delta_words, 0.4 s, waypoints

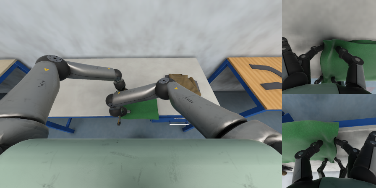R -142 743 285, 2 95 32, -100 2 1, 32, tips 0 -26 144, 23 102 130, 0 23 147, -23 100 131. L -142 742 429, 3 99 10, 100 -3 -1, 31, tips 0 27 144, 23 -103 129, 0 -21 147, -23 -99 133. Base. Head 0 58. Camera 1564, 0 85 53, 100 0 0

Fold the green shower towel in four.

R right 6 down 2 tipaway 0 close 14t500507501i500501499m500491500r500503497 L right 6 down 3 tipaway 0 close 13t500494501i500500500m500508500r500496496 B500500500
